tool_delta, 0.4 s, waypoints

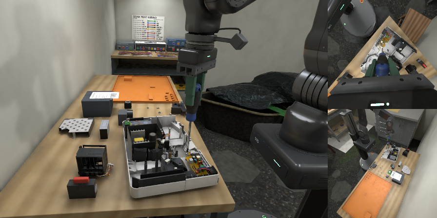R 83 175 462, 0 100 0, -58 0 -82, 32. Camera 379, 2 41 91, 100 -5 0

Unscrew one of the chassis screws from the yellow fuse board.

R499500500500500600491
